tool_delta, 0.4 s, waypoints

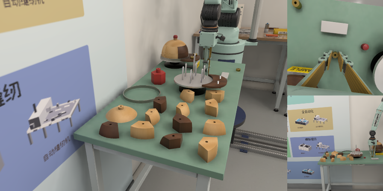R 359 486 1339, 0 100 0, -43 0 -90, 25. Base. Camera 512, -1 43 90, 100 2 0

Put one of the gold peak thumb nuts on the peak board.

R506513478500500494475
